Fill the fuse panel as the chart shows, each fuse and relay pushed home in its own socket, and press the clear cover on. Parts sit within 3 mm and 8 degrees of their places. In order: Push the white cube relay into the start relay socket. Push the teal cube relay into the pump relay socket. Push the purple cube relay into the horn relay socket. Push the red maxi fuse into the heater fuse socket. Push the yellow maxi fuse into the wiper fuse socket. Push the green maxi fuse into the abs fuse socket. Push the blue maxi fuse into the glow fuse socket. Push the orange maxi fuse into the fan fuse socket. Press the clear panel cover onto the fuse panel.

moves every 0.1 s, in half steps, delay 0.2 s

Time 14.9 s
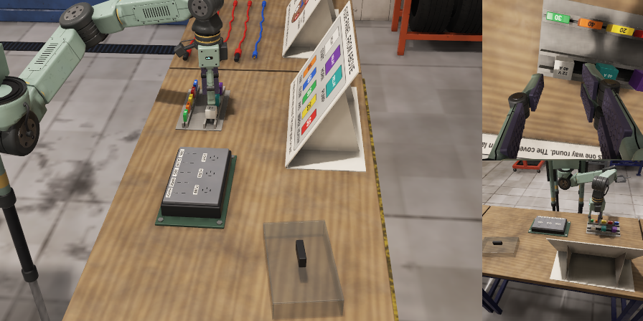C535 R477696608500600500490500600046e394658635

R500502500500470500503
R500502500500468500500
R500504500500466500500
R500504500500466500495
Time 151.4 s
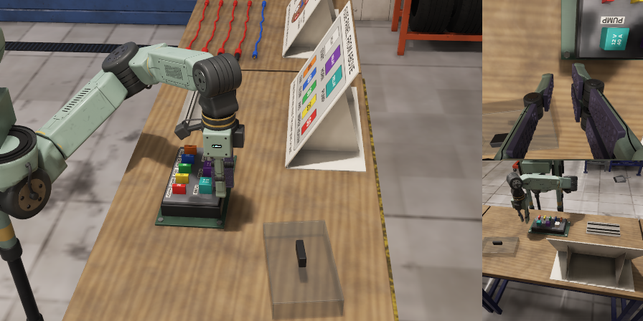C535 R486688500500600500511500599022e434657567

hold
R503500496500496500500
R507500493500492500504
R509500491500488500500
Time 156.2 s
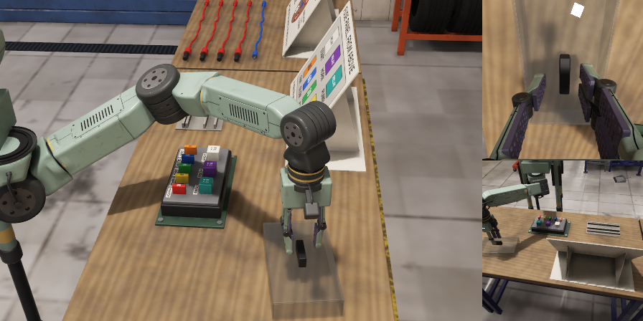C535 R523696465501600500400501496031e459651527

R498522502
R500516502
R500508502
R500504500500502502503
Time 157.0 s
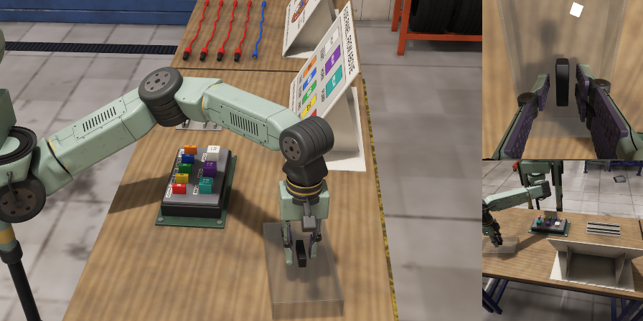C535 R523702465500600500400500497031e459653528

hold
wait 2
R500500500500500500473
hold
hold
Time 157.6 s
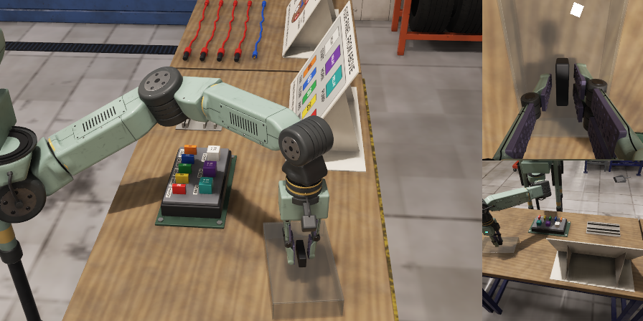C535 R523702465500600500400500497026e459653529

hold
hold
hold
hold
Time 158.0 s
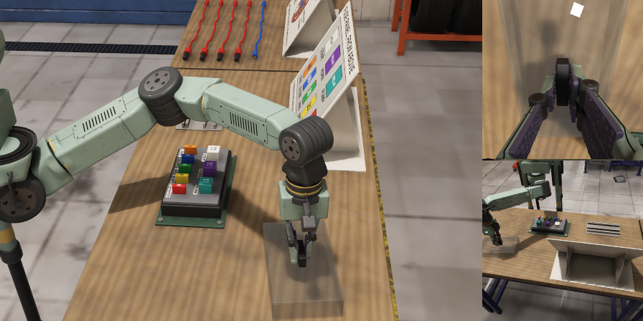C535 R523702465500600500400500497014e459653529

hold
hold
hold
hold
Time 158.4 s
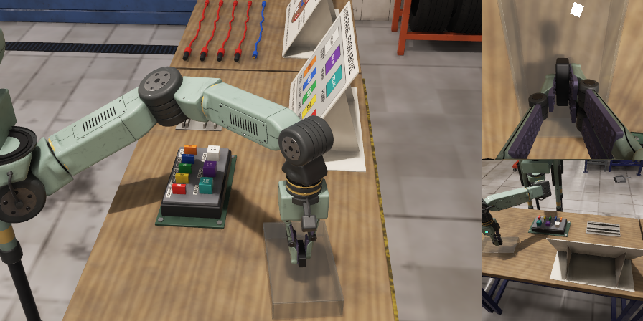C535 R523702465500600500400500497013e459653529

hold
R500500498
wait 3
R500492500
R500482500
R500472500
R500466500
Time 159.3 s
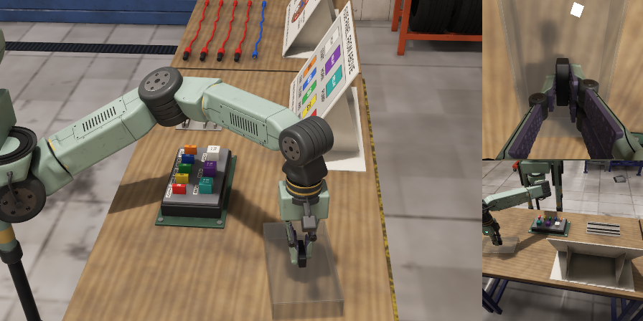C535 R523700465500600500400500497013e459652528

R500460500
R500452498
R498448498
R498446502
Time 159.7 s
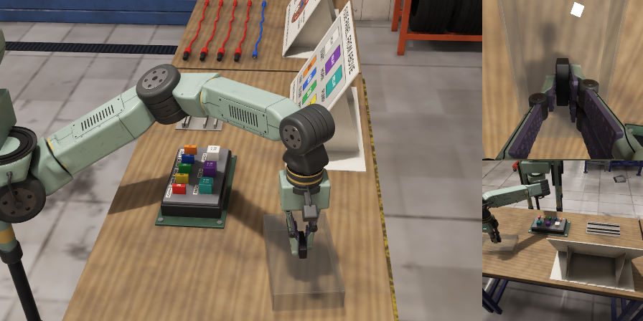C535 R523693465500600500400500497013e458649526

R495444509
R487446518
R475460535500502500500
R462478549500504500500e477492555
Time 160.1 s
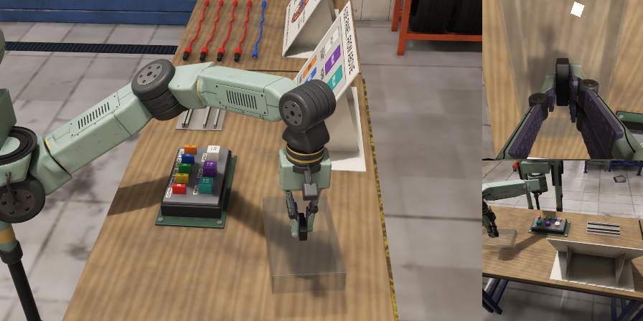C535 R522682466500600500400500497013e456645524

R457492558500504500500e477508569
R454498562500504502500
R454498564500504502500
R452498566500504502500
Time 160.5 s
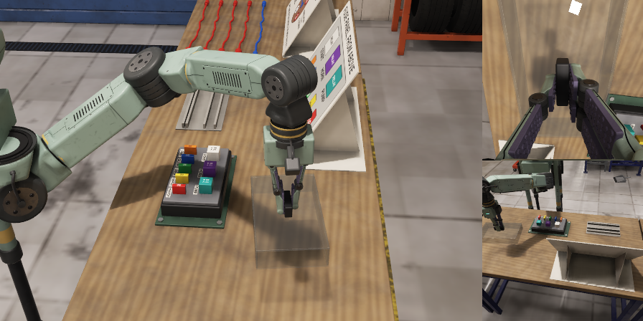C535 R514678477501600500400501499013e450644538

R451500567500506502500
R451500567
R451500567500504502500
R451498567502506502500
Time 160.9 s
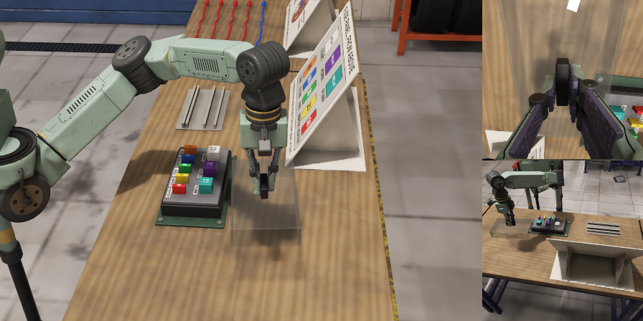C535 R504678491501600500400501503013e440644553

R451500569502506502500
R449500569500504500500
R449500567500504500500
R452498566500504502500
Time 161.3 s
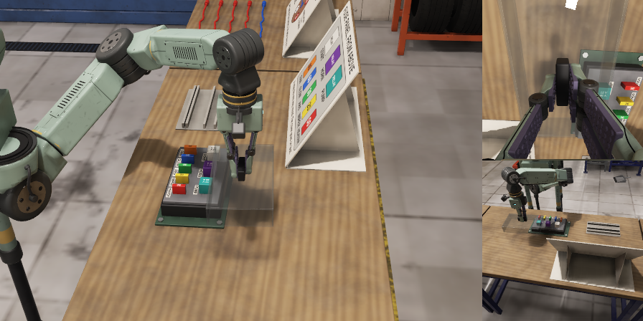C535 R493678505501600500400501507013e429646565

R454500562500504502500e439502539
R457500560500504502500
R459498557
R462500553
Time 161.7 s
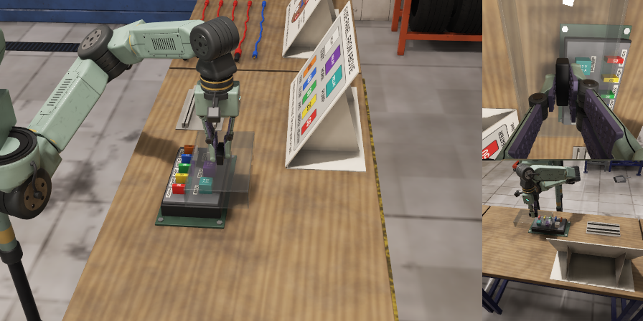C535 R483678519501600500400501510013e416648575

R463502547
R465504543
R472512536
R482524528
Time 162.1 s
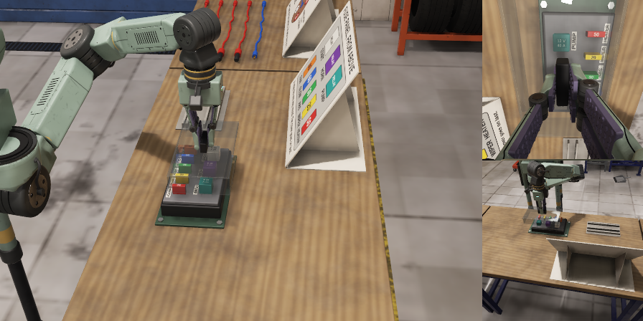C535 R474678531501600500401501510013e406652581

R490530515
R495530507
R500526502e493508505
R500520500
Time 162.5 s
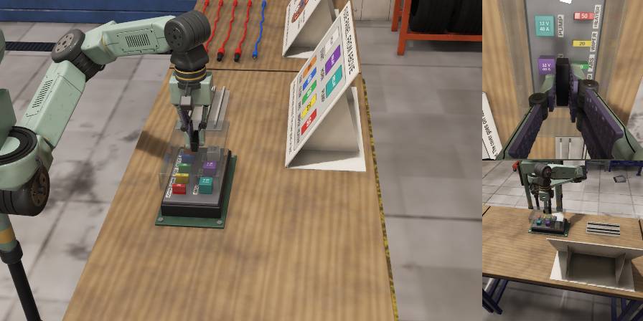C535 R471684535500600500401500510013e402656584

R500510500
hold
R500500500500502500500
hold
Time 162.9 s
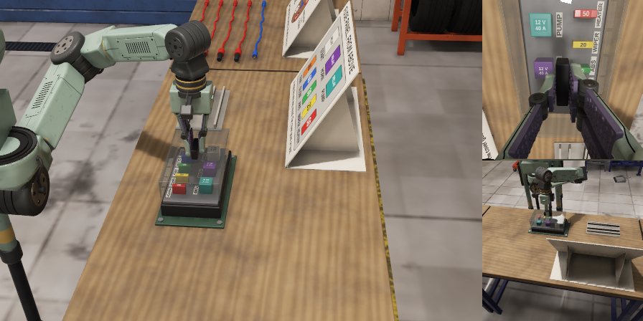C535 R471687535500600500401500510013e401657584

hold
hold
R500500502
R499502504
R500504502
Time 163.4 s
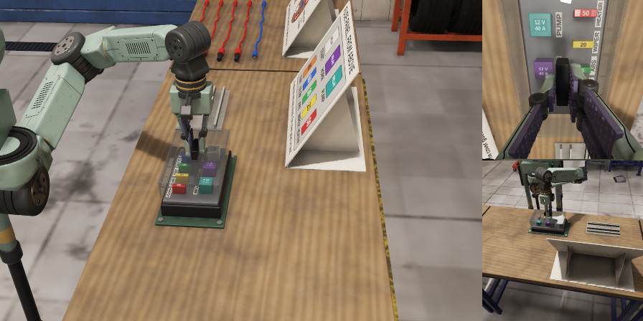C535 R471688535500600500401500511013e401657584

R500504502
R500504500
R500504500
R500504500
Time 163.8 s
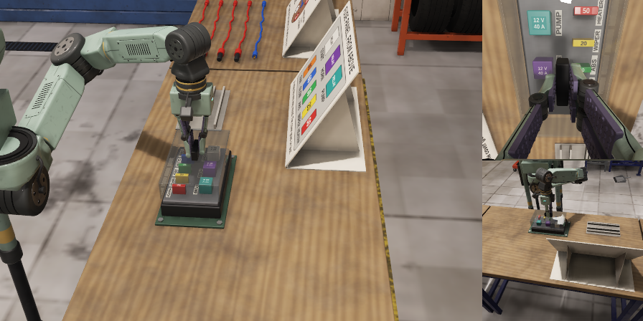C535 R471689536500600500401500511013e401658585

R500502500
R500502500
R500502500
R500504500e494492499
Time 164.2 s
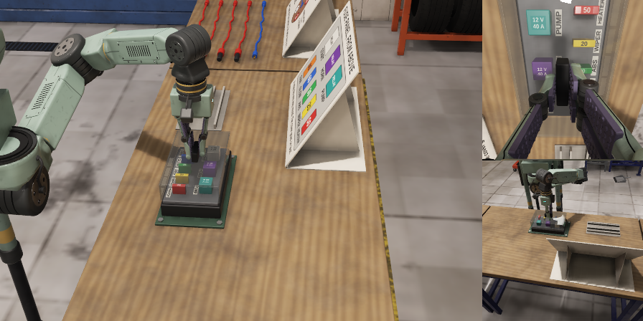C535 R471690536500600500401500511013e401658585

Re488484496
R498502500e488480496
R498504500e488482496
R500504500
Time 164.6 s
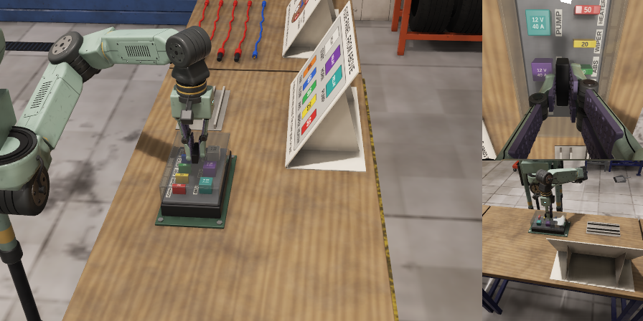C535 R471691536500600500401500511013e399656584

R500504500
hold
R500502500
R500504500
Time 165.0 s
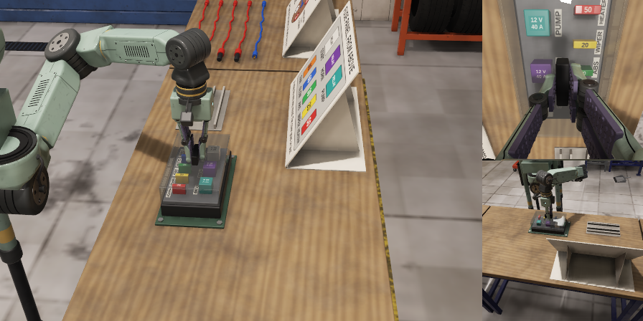C535 R471692536500600500401500511013e398655584

R500504500
R500498500
R500498498
hold
hold
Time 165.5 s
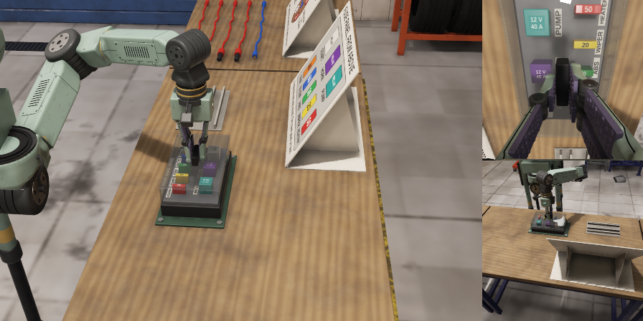C535 R471692536500600500401500511013e398655584

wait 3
R500498498
R500500498
R500504498
R500506498
R500508498
R500510498
R500514498
R500516498
R500518498
hold
R500520498
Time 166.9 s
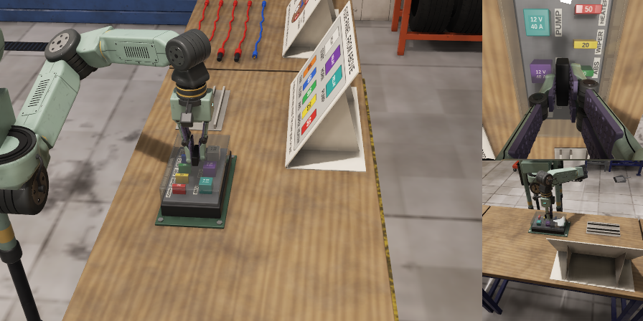C535 R471692536500600500401500511013e399655584

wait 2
R500514498
R500510498
R500504498
R500500498
R500498498
R500496498
hold
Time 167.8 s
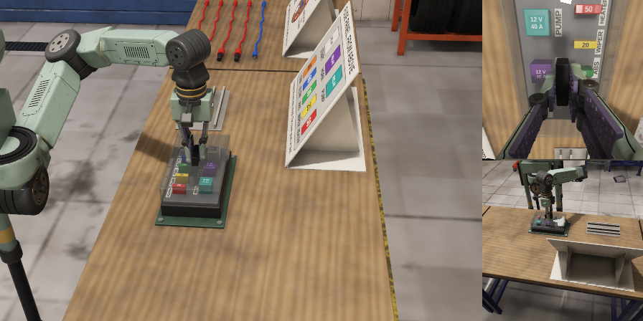C535 R471692536500600500401500511013e399655584

hold
hold
hold
hold
R500498500
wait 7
R500500500500500500518
hold
hold
hold
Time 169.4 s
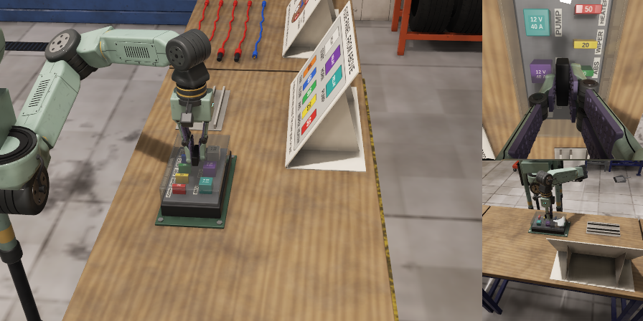C535 R471692536500600500401500511019e399655584

hold
hold
R500498500500500500507
R500490500
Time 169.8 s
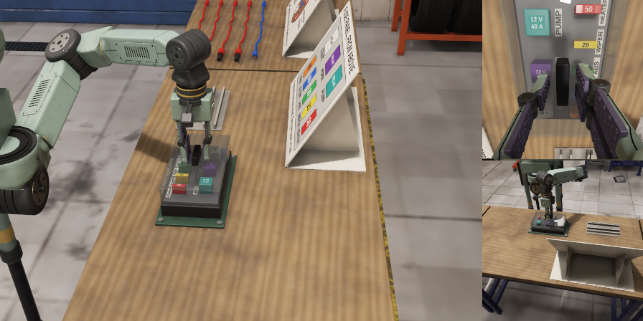C535 R471692536500600500401500511032e399655584

R500480498500500500519
R500470498
R498462498500500500519
R496458499
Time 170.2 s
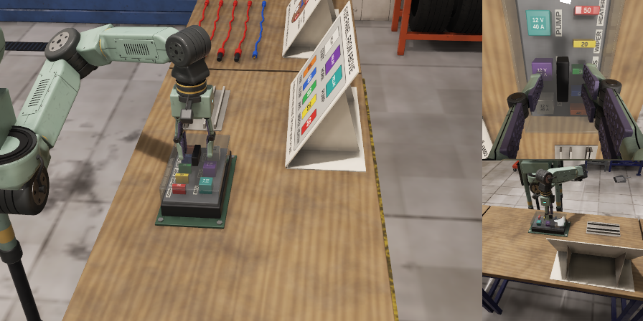C535 R471688535500600500401500511050e399653583

R492456501500500500529
R484454500
R476454500500500500527e494492497
R472456500
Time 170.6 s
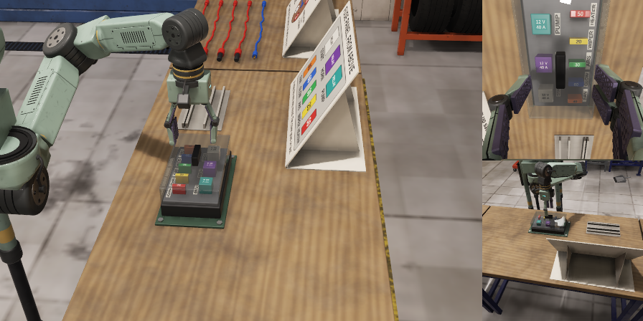C535 R469679535500600500401500511083e398649582

R470462499500500500522e497506504
R471468502
R477474503500500502511
R482478501
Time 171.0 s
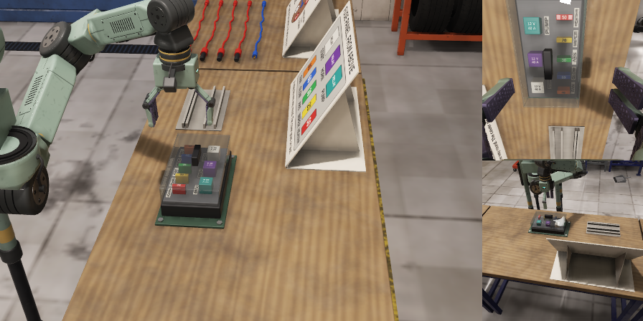C535 R463670535501600500401501511115e397650582

R486484500
hold
hold
hold
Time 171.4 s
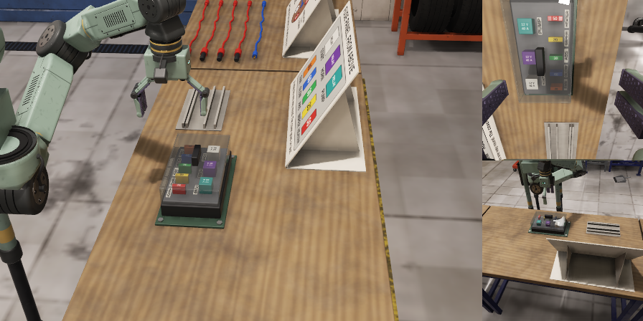C535 R460667536500600500401500511120e395648582

hold
hold
hold
hold
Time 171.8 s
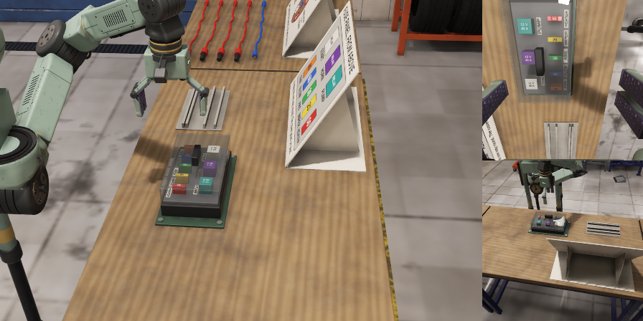C535 R460667536500600500401500511120e395648582

hold
hold
hold
hold
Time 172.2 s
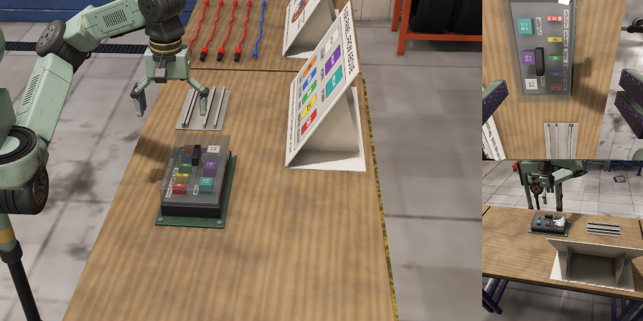C535 R460667536500600500401500511120e395648582

done
